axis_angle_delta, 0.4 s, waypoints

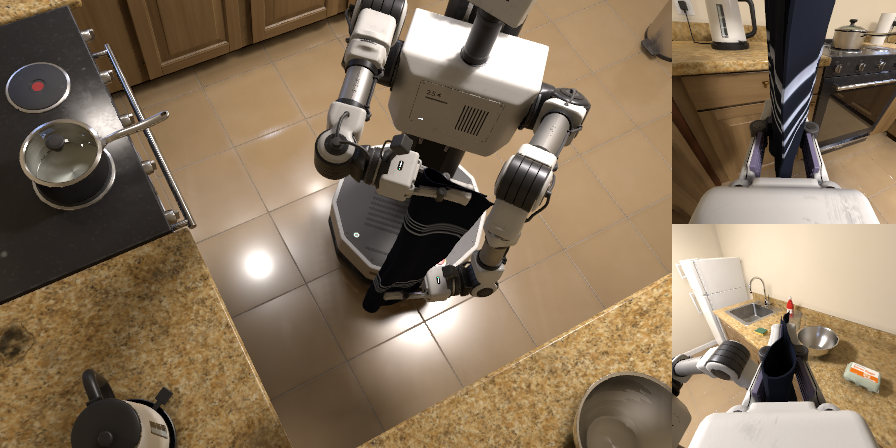R 567 16 1404, 0 100 0, 100 0 0, 2. L 586 -27 932, 42 -91 0, -91 -42 0, 19. Camera 1111 -108 2317, -42 -6 -91, -29 95 8

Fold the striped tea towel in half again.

right position: 0.0 0.0 0.0; rotation: -0.06 -0.97 0.23 0.1; gripper: 0.0
left position: 0.0 0.0 0.0; rotation: -0.93 -0.35 -0.08 0.5; gripper: 0.9
